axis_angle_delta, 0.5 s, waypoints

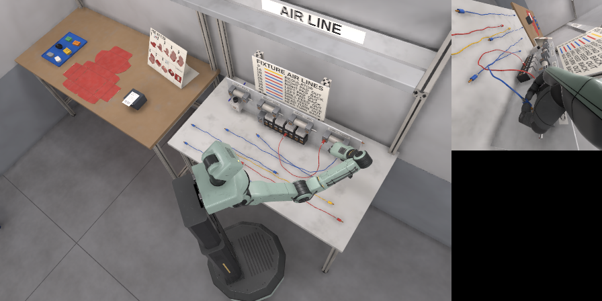R 700 133 188, 30 27 -91, -53 85 7, 1, tips 23 41 129, 25 68 131, 8 54 76, -14 52 67. Base. Camera 40 -617 1925, 4 51 -86, 93 -33 -15

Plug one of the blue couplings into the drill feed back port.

position: 0.8 0.7 0.0; rotation: 0.25 0.01 -0.97 0.7; gripper: 0.0; thumb: 0.1 0.6 -0.3; index: 0.1 -0.6 -0.3; middle: 0.0 0.0 0.0; ring: 0.0 0.0 0.0
base: 0.0 0.0 -0.1
